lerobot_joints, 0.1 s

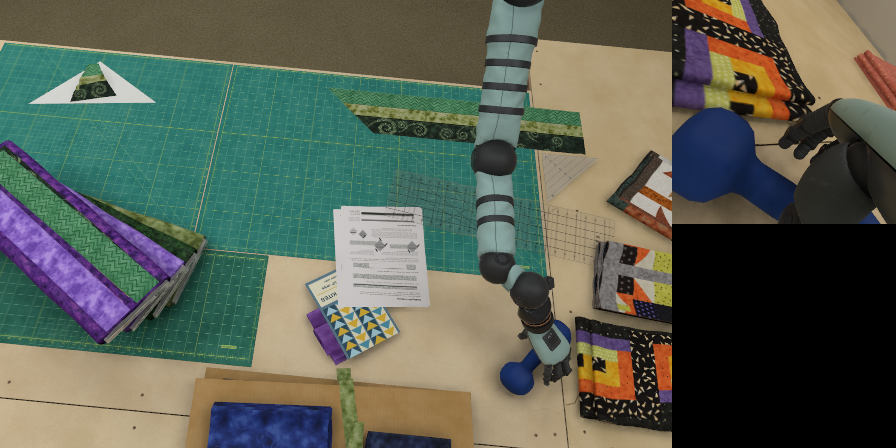R joints -1 41 52 -51 -55 4, 631 167 49, 0 0 -100, 65 76 0, 89, tips 15 -5 124, 25 98 126, 5 98 125, -15 99 122, -38 96 106. Torso joints 395. Base. Camera 1011 -327 1296, -47 0 -88, -9 100 4
{"j1.pos": -1.1, "j2.pos": 40.6, "j3.pos": 52.1, "j4.pos": -51.1, "j5.pos": -55.1, "j6.pos": 3.7, "grip.pos": 92, "thumb_x.pos": 14.9, "thumb_y.pos": -5.2, "thumb_z.pos": 124.2, "index_x.pos": 25.2, "index_y.pos": 98.5, "index_z.pos": 125.7, "middle_x.pos": 5.0, "middle_y.pos": 98.3, "middle_z.pos": 125.2, "ring_x.pos": -15.5, "ring_y.pos": 99.1, "ring_z.pos": 122.1, "little_x.pos": -38.5, "little_y.pos": 96.4, "little_z.pos": 106.1, "t1.pos": 395.2, "forward.pos": 0.0, "left.pos": 0.0, "turn_left.pos": 0.0}

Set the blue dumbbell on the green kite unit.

{"j1.pos": -1.3, "j2.pos": 40.4, "j3.pos": 50.6, "j4.pos": -48.8, "j5.pos": -53.9, "j6.pos": 1.1, "grip.pos": 92, "thumb_x.pos": 15.0, "thumb_y.pos": -5.0, "thumb_z.pos": 124.5, "index_x.pos": 25.2, "index_y.pos": 97.9, "index_z.pos": 125.6, "middle_x.pos": 5.0, "middle_y.pos": 98.6, "middle_z.pos": 125.2, "ring_x.pos": -15.8, "ring_y.pos": 99.3, "ring_z.pos": 122.1, "little_x.pos": -38.3, "little_y.pos": 96.3, "little_z.pos": 106.2, "t1.pos": 395.2, "forward.pos": -0.1, "left.pos": -0.2, "turn_left.pos": 0.0}
